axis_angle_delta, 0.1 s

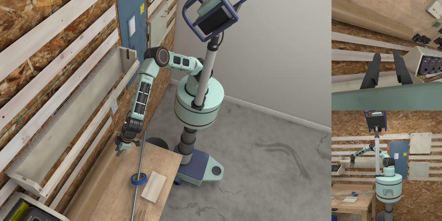R 289 691 499, 31 37 -87, -60 79 12, 26. Camera -110 1159 1642, 18 -59 -79, -93 -36 5

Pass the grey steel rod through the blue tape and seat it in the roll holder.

position: -2.1 -1.3 -5.8; rotation: -0.40 -0.22 0.89 11.8
